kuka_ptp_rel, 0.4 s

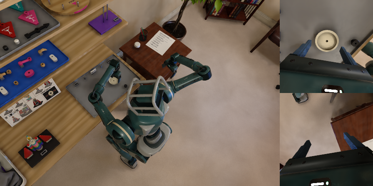R joints 43 137 -68 126 111 -61 90, 169 -518 74, 0 0 -100, 99 -17 0, 110. L joints 84 -10 -78 66 -101 100 -5, 448 -123 67, 0 0 -100, -98 -19 0, 95. Torso joints 223. Base. Camera -148 539 1553, 21 -43 -88, -74 -66 15

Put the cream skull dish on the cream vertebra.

R: PTP_REL {A1 0.02, A2 -0.06, A3 -0.10, A4 -0.10, A5 0.00, A6 0.03, A7 -0.09}
L: PTP_REL {A1 -0.22, A2 -1.16, A3 -0.59, A4 -1.77, A5 -0.29, A6 -0.63, A7 -0.97}
L: GRIP(99.0)
